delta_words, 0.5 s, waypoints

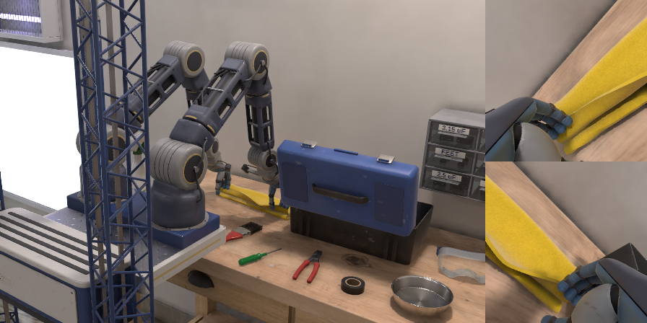R 135 737 1692, -5 100 -3, 74 6 67, 32, tips 12 17 104, 18 62 105, 3 62 105, -10 62 102. L -55 751 1860, -1 100 -2, -44 -2 -90, 50, tips 12 -9 105, 18 -71 106, 3 -71 106, -11 -71 103. Camera 1671, 1 33 95, 100 -3 0

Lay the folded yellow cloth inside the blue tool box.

R right 29 up 103 away 27 tipnear 4 ccw 1 tipleft 11 close 1t500499500i500500500m500500500r500500500 L right 38 up 21 away 32 tipaway 1 cw 13 tipright 1 open 31t500519499i500482498m500481500r500481500
